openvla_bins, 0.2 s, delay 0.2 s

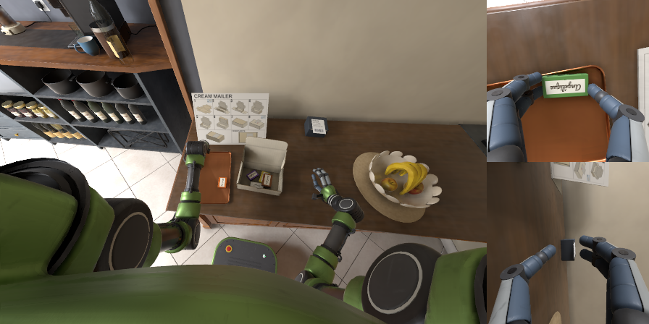R 367 61 836, -25 -76 60, -3 -61 -79, 36, tips 0 -27 145, 12 26 147, -12 26 147. L -244 -18 958, -25 44 86, 27 -82 50, 65, tips 0 38 145, 12 -46 146, -12 -43 147. Base. Camera 839, 0 -51 -86

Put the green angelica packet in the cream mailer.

128 128 128 128 128 128 73 128 128 128 128 128 128 128 128 128 130 120 113 128 128 128 102 128 128 128 128 128 128 128 128 128 128 128 128
